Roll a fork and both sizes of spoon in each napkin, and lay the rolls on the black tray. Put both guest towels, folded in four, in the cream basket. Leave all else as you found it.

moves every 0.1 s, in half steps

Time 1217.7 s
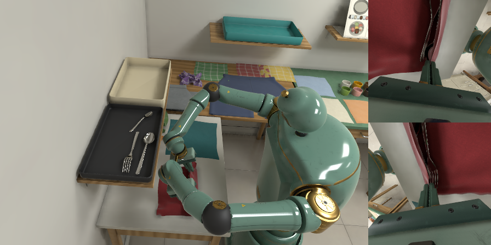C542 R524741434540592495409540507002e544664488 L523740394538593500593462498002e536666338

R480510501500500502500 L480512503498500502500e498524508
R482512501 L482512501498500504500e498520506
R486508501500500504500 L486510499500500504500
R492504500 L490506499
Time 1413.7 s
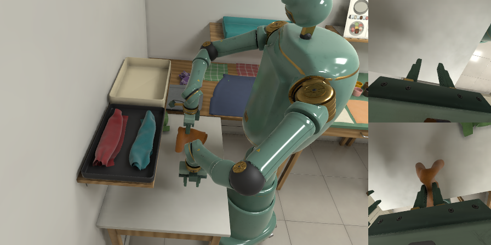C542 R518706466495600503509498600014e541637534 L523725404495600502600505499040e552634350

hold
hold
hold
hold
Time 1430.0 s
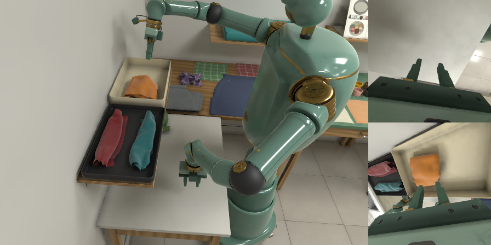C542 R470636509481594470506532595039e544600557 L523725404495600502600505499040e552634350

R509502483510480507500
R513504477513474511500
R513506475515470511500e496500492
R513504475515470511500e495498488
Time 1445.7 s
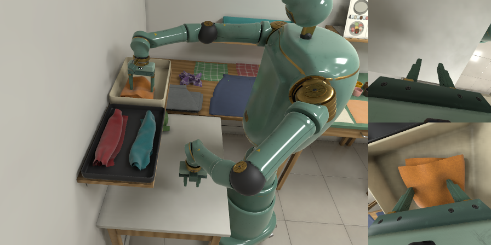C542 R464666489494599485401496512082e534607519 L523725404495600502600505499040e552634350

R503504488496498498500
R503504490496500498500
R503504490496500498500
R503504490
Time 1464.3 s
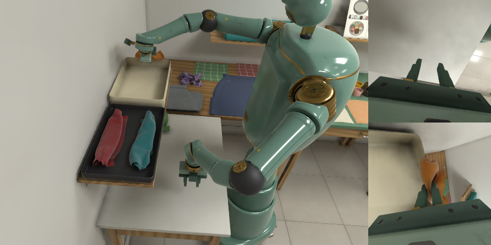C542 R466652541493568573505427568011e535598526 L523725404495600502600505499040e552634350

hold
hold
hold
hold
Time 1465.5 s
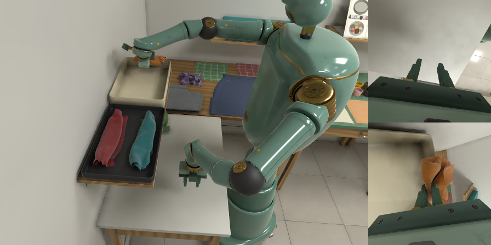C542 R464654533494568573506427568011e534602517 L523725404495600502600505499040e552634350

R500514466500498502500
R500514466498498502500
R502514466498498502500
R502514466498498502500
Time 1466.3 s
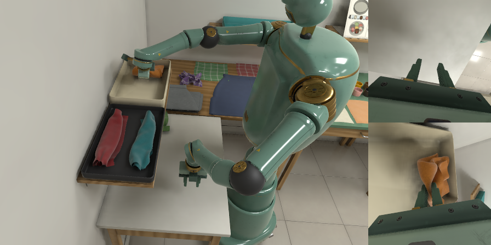C542 R464660517489570571506429570011e535607507 L523725404495600502600505499040e552634350

R500512468498498504500
R500512470496498502500
R500510472
R499508478498498502500
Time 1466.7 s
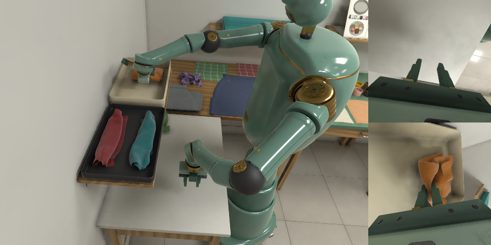C542 R464663511488571569506431572011e536610503 L523725404495600502600505499040e552634350

R499506484
hold
R502500498
hold
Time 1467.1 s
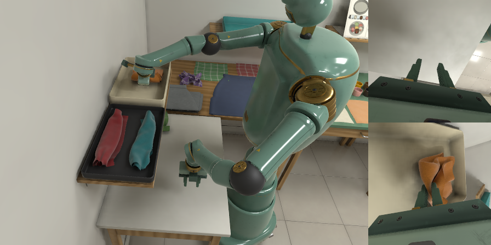C542 R464663510487571569506431572011e537611501 L523725404495600502600505499040e552634350

hold
R502500494494500502500
R503500486490498503500
R503498476482496503500
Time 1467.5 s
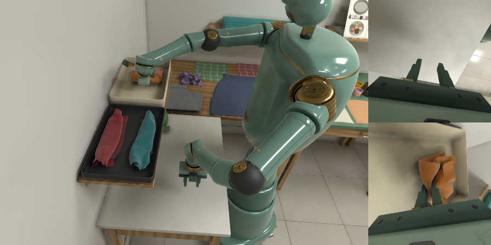C542 R465663508485574566506434575011e536609504 L523725404495600502600505499040e552634350

R500496468478496505500
R500496462474498507500
R502496462474498507500
R504494464476496507500e494486538
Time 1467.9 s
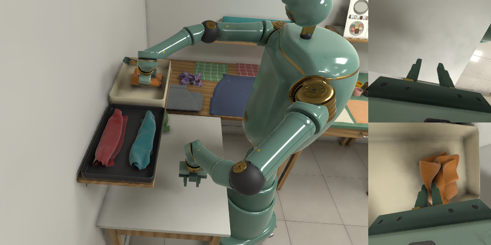C542 R465662500480583552507448585011e535603511 L523725404495600502600505499040e552634350

R504494464480496505500
R502498466488498505500
R498502468494498504500
R496502468
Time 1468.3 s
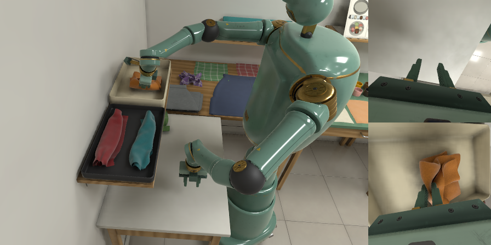C542 R465662493476586545507455589011e535602512 L523725404495600502600505499040e552633351

R498502470496498502500
R500502470496498504500
R500502472
R498500472496500504500
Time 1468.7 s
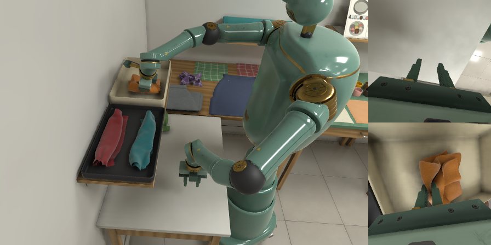C542 R465663487474586544507457590011e535604507 L523725404495600502600505499040e552633351

R498500472
R498500470496498504500
R498500472
R499500476496498502500
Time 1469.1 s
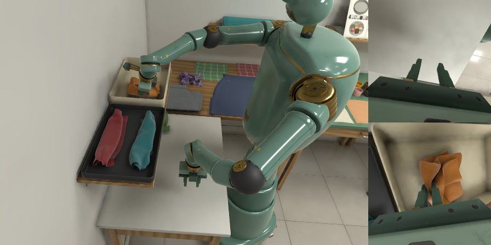C542 R464663481472586542507458591011e536605503 L523725404495600502600505499040e552633351

R499500484
R500500492
hold
hold
R502498498500500502519
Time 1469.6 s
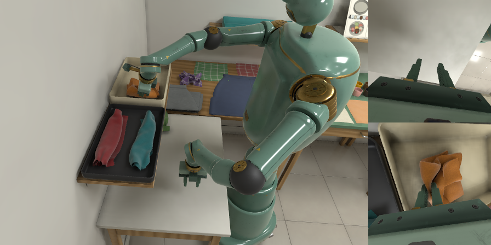C542 R464663479472587541507459591011e537605501 L523725404495600502600505499040e552633351

hold
R502498498
R502498498498500500500
R502496496
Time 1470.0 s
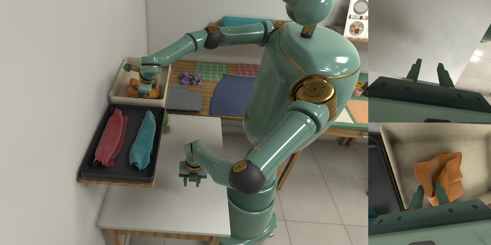C542 R464663479471586541508459591030e537605501 L523725404495600502600505499040e552633351

R502494496
R504488494498500500500
R506480492
R507472490496500500500
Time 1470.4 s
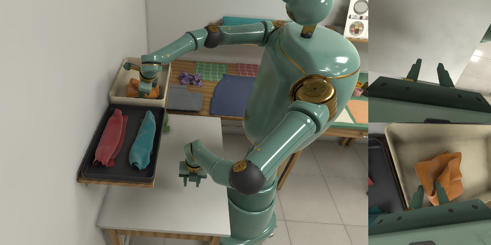C542 R465660477471587540508460591030e537603501 L523725404495600502600505499040e552633351

R509472489494500500500
R507470490494500500500
R508470494494500500500
R512472505488500497500
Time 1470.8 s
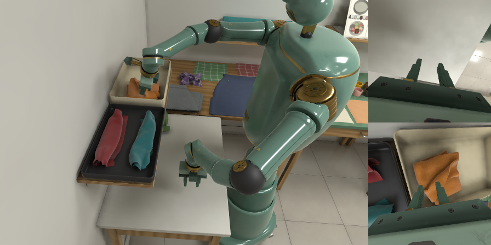C542 R466654475471588537508464593030e536599504 L523725404495600502600505499040e552633351

R519470519480502495500
R524470531476502493500
R524468537472502494500
R524470537471502492500
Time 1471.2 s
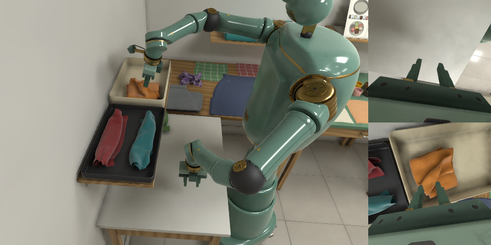C542 R471648481474594522507480598030e535594521 L523725404495600502600505499040e552633351

R522472533471502492500
R520476527476500493500
R517482521482500495500
R511490511
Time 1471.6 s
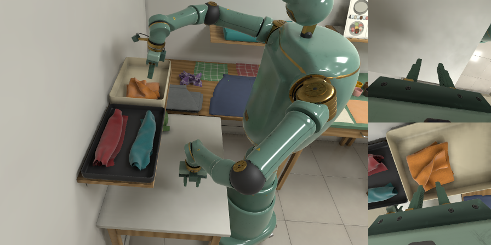C542 R475643487479598505507497600030e537593536 L523725404495600502600505499040e552633350

hold
hold
R498500500500494500510
R496500504502488500500
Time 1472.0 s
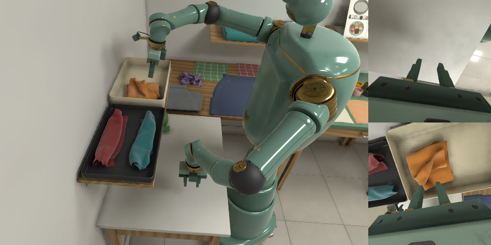C542 R475642487479598504506497600040e537593537 L523725404495600502600505499040e552633351

R492502508504478502500
R488502509504470502500
R486504509504466502500
R488504509506464502500
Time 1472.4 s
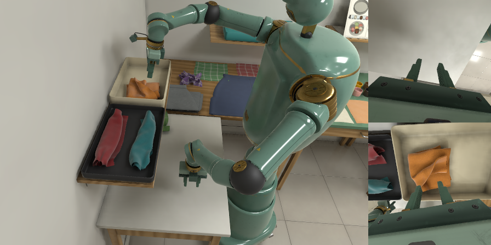C542 R472643489478597502486495599040e537593537 L523725404495600502600505499040e552633351

R489506511506464502500
R488506509506466502500
R488506509506466502500
R488506509506464502500
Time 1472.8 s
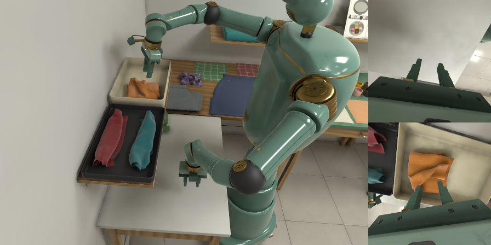C542 R470645490476597501461490591040e537593537 L523725404495600502600505499040e552633351

R488506509506464502500
R489504511506466502500
R488504509506466502500
R488504509504466502500
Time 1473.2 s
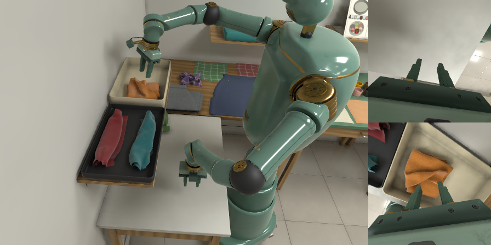C542 R467646492476597499438485577040e537594536 L523725404495600502600505499040e552633351

R488504509504466502500
R490504509506466504500
R490504509506464502500
R490502509506464502500
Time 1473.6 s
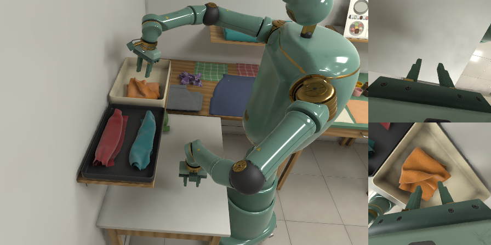C542 R465647494475597496421482558040e537594536 L523725404495600502600505499040e552633351

R490504509506466502500
R490504509506466502500
R490504509506464502500
R488504507506466502500
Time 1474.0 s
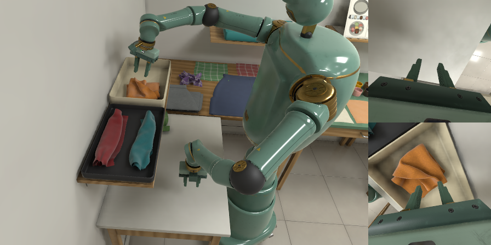C542 R463648496475597494409479535040e537595536 L523725404495600502600505499040e552633351

R488504509506466502500
R491504511504466502500
R491504511504466502500
R489504511506466502500
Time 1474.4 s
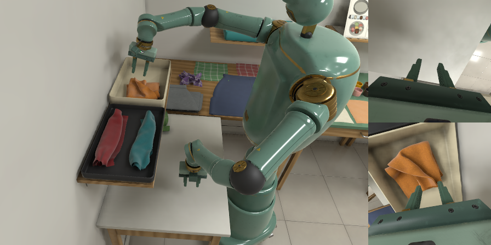C542 R460649498476597491403477510040e536596535 L523725404495600502600505499040e552633351

R490502507506474502500
R494502504502482502500
hold
R500500502500498500500
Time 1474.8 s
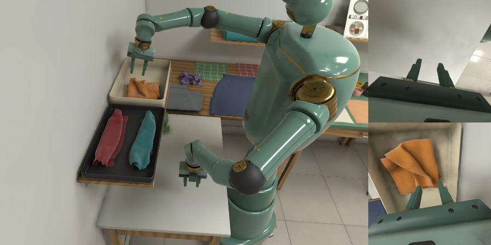C542 R459650499476597490403476495040e536596534 L523725404495600502600505499040e552633351

hold
hold
R498506500502498500494
R494514500502496498500
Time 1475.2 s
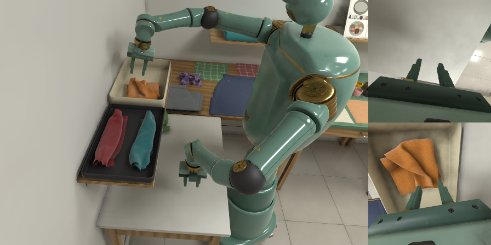C542 R459650499477597490403476495040e536597533 L523725404495600502600505499040e552633351

R492524498500496496500
R490528497500496496500
R494524496502496498500
R498522498
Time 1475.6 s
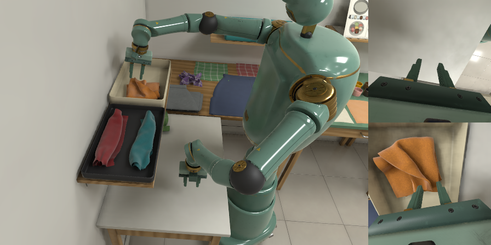C542 R457656498480597490403479491034e535601526 L523725404495600502600505499040e552633351

R500520500500500500500
R502520500
R502516500
R502510500
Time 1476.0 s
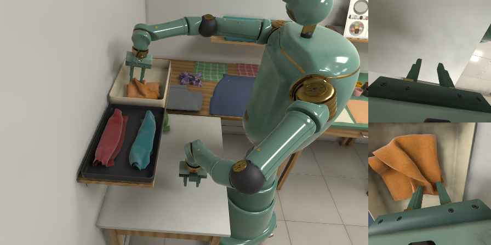C542 R457660498480598490403479491034e535603526 L523725404495600502600505499040e552633351

hold
hold
R500498500
hold
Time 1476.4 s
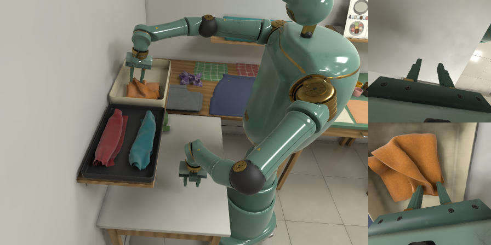C542 R457661498480597490403479491034e535603526 L523725404495600502600505499040e552633351

hold
R504500500500500500493
R506500502
R508498502500500500493
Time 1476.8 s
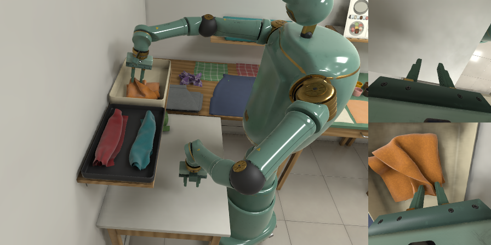C542 R457661498480598490403479491020e535603527 L523725404495600502600505499040e552633351

R508498502
R508498502500500500493
hold
R504500500500500500495
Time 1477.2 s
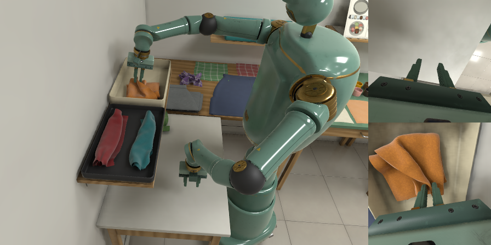C542 R459661498480598490403479491013e535603530 L523725404495600502600505499040e552633351

hold
R502500500500500500497
hold
hold
R504494500
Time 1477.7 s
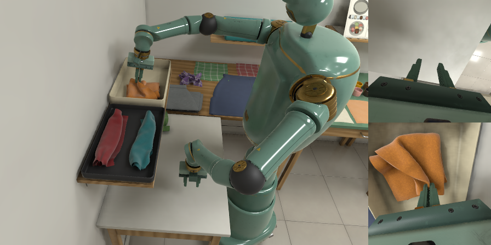C542 R459661498480597490403479491003e535603530 L523725404495600502600505499040e552633351

R510488501500500500497
R514482503500502498500
R518478503
R520478503500502498504
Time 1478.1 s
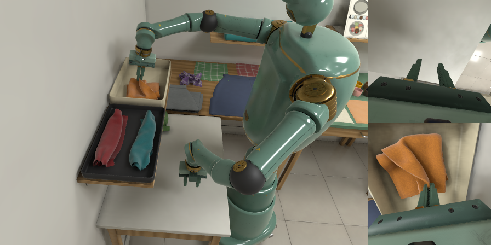C542 R461658499480598491402480492003e536600534 L523725404495600502600505499040e552633351

R522480505
R524486505500502496500
R526492505500502496500
R528498504500502496500
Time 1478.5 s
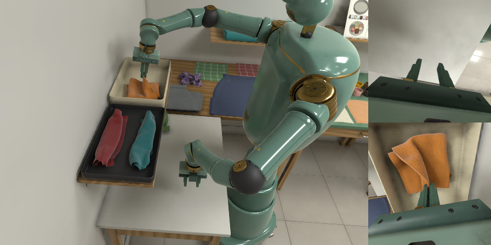C542 R465655499482598491402481493003e537597539 L523725404495600502600505499040e552633351

R528500504500502496500
R528500504502502494500
R526502505502504496500
R524506503500504496500
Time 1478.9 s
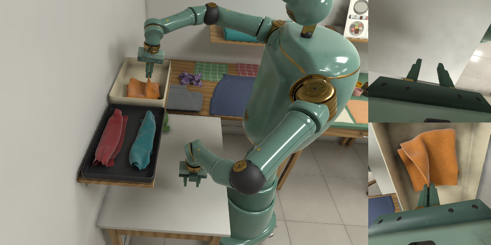C542 R472655500484598492401484495003e539596544 L523725404495600502600505499040e552633351

R522510503
R522514503502502498500
R520516501502504498500
R518516501
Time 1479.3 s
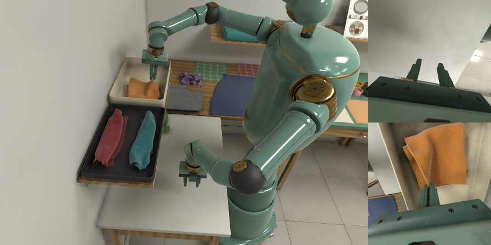C542 R476658501485599493401485497003e540597547 L523725404495600502600505499040e552633351

R518514501500502496500
R514512501
R510510501502502498500
hold
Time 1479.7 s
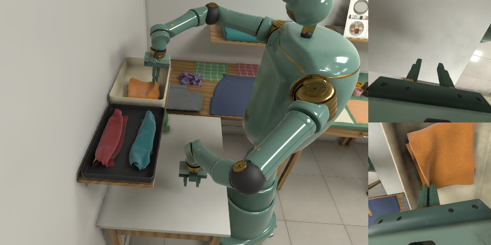C542 R479661501487599493401487498003e540598549 L523725404495600502600505499040e552633351

R504500500
hold
hold
R504502502
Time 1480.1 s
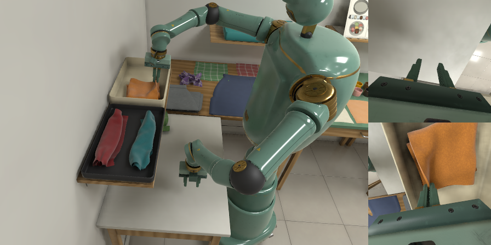C542 R479661501487599494401487499003e540598549 L523725404495600502600505499040e552633351

R506504502500500502500
R508508500e507512514
R508510500498500502500
R510510499
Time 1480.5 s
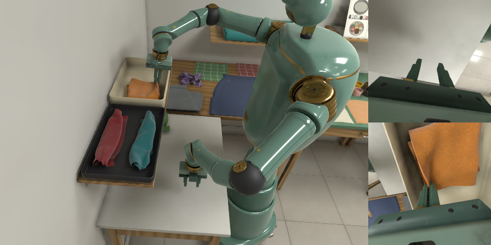C542 R480663501486599493401486499003e541600551 L523725404495600502600505499040e552634350

R510506501500500502500
hold
hold
hold
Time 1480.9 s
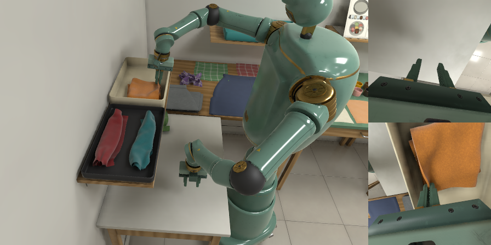C542 R481664502485599493401485499003e541600552 L523725404495600502600505499040e552634350

R502498500500500500517
hold
R502496502
R504494502
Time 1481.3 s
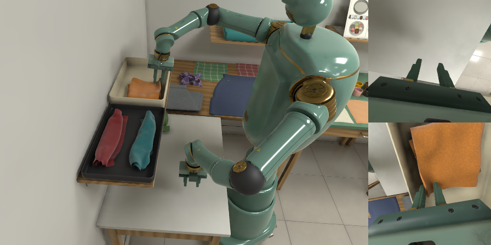C542 R482663502485599493401485499020e542600553 L523725404495600502600505499040e552634350

R504492502
R502490502
R504482504
R504474506
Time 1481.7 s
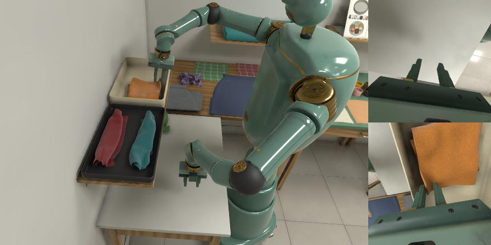C542 R482662502485599493401485499020e542599553 L523725404495600502600505499040e552634350

R504470508
R502470508
R500472506500502498500
R496472504
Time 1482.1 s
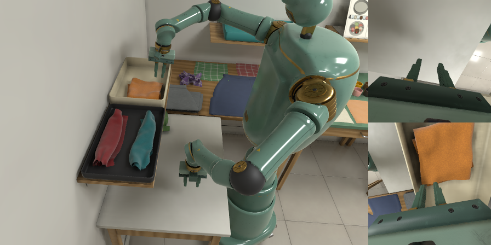C542 R483655504485599493401485499020e543595554 L523725404495600502600505499040e552634350

R486474495500502500500
R475476487500504500500
R469478482500506500500
R467480480500506500500
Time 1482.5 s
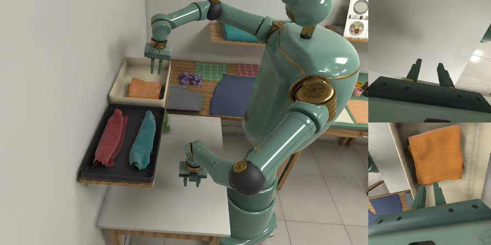C542 R478650502485599494401486502020e541593549 L523725404495600502600505499040e552634350

R473482481
R481484485500502502500
R490490493500502502500
hold
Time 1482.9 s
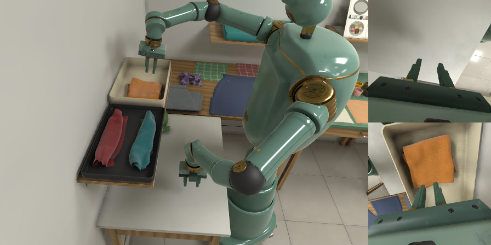C542 R473647498485599494401485504020e539592543 L523725404495600502600505499040e552634350

hold
R498510496498500498536
R493522488498502494500
R487532485498502492500
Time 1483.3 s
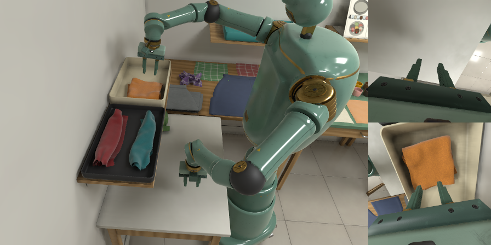C542 R473648498486599493401486505038e538593540 L523725404495600502600505499040e552634350

R485540483497502490500
R485542483495502490500
R487540485495502490500
R491534488498502494500
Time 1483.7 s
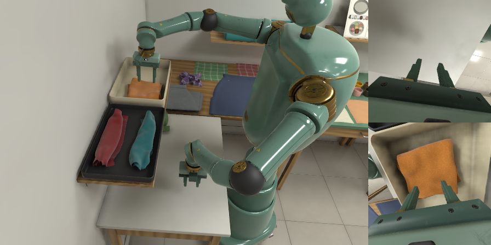C542 R469658494495599490400495507056e535600530 L523725404495600502600505499040e552634350

R496528492500502498500
R498522496
R498518498
R500516500
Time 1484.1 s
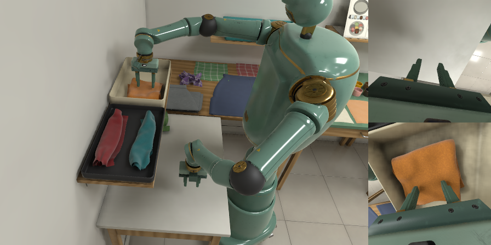C542 R468663493496599490400496508056e535603527 L523725404495600502600505499040e552634350

R500516500
R500514502
R500512500
R500508500
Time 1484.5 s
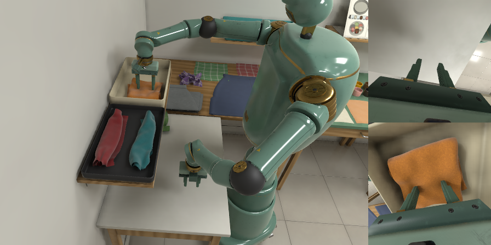C542 R468666493496599490400496508056e535605527 L523725404495600502600505499040e552634350

hold
hold
R500504498
R498504494
R497504490
